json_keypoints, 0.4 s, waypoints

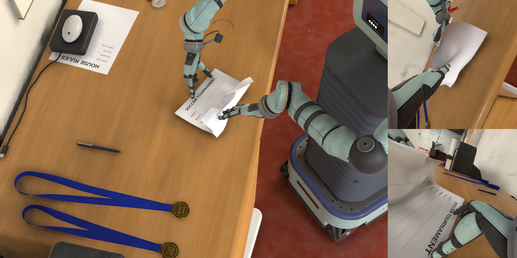R 489 -315 764, -16 40 -90, 92 38 1, 57, tips 13 -8 104, 13 87 105, 5 36 62. L 469 -79 818, 19 18 -97, -56 82 4, 24, tips 47 -87 63, 23 -121 81, 4 -127 89. Camera 953 576 2253, -21 -45 -87, -85 52 -6
{"right": {"points": [508.0, -363.0, 872.6, 453.6, -329.9, 763.8, 524.9, -300.4, 764.5], "thumb": [12.6, -8.4, 103.9], "index": [13.0, 86.7, 104.7], "middle": [5.2, 36.3, 61.9]}, "left": {"points": [445.7, -100.4, 933.8, 456.4, -60.9, 818.8, 481.4, -97.4, 817.1], "thumb": [47.0, -86.9, 62.8], "index": [22.5, -120.8, 81.1], "middle": [3.9, -126.7, 88.5]}}

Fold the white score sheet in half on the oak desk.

{"right": {"points": [507.9, -362.7, 872.6, 453.7, -329.5, 763.8, 524.8, -300.1, 764.6], "thumb": [12.4, -8.4, 103.9], "index": [13.0, 86.0, 104.6], "middle": [5.2, 36.3, 62.0]}, "left": {"points": [463.9, -145.6, 911.7, 475.1, -106.7, 796.7, 499.9, -143.1, 795.2], "thumb": [46.9, -87.1, 62.2], "index": [22.4, -120.9, 80.7], "middle": [3.9, -129.2, 85.0]}}
